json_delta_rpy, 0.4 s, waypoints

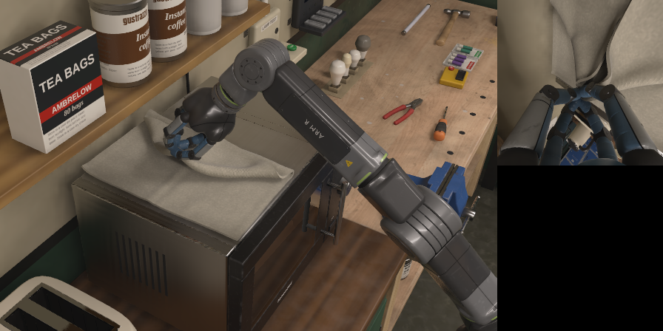R 572 -331 378, 53 -31 -79, -13 89 -44, 2, tips 0 -8 143, 10 -3 144, -4 10 145, -7 -1 143. Camera 702 626 1093, -21 -76 -62, -97 25 3

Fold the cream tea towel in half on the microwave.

{"arm": {"position": {"x": 25.3, "y": 20.6, "z": -53.1}, "rotation": {"roll": 3.1, "pitch": 5.5, "yaw": 2.5}, "grip": 0.00, "thumb": {"thumb_x": 0.0, "thumb_y": 6.5, "thumb_z": -3.8}, "index": {"index_x": -14.4, "index_y": 2.9, "index_z": -8.5}, "middle": {"middle_x": 3.6, "middle_y": -15.2, "middle_z": -9.3}, "ring": {"ring_x": 12.1, "ring_y": 0.7, "ring_z": -7.7}}}
